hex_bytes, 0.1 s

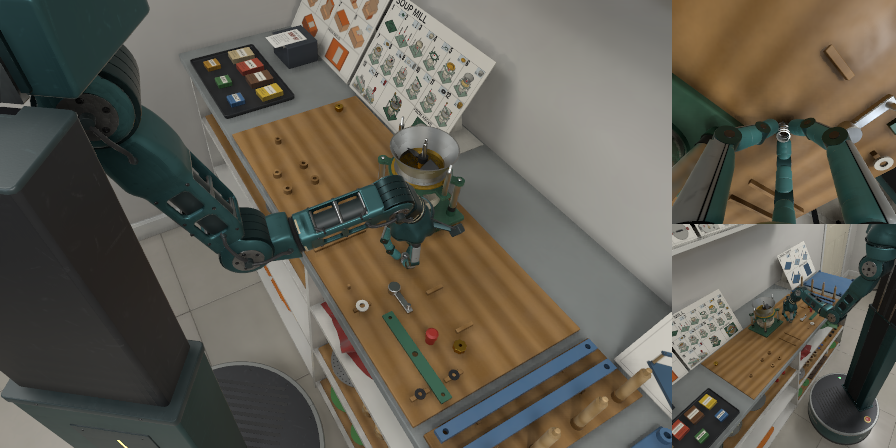R 154 834 629, 0 100 0, -74 0 -67, 15, tips 0 -17 153, 13 8 153, -14 8 153. Base. Camera 864, 0 76 65, 100 0 0

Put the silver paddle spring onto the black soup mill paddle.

800800800800800800FFF8008167F67EA7F27F181A7ED7F4800800800
